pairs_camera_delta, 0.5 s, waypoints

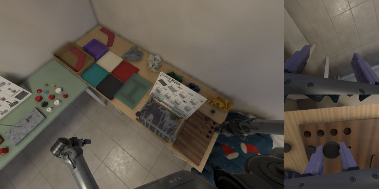R 604 281 852, 1 38 93, -51 80 -32, 35. L -420 348 747, 0 38 92, -96 27 -11, 94. Base. Head -17 68. Camera 1027, 0 -38 -92

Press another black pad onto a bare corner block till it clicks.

R: position x=-133 y=-105 z=-72 rotation rx=-0.6 ry=-4.5 rz=-10.5 grip=-10 | L: position x=+0 y=+0 z=+0 | base forward=+0 left=+0 turn_left=+0.0
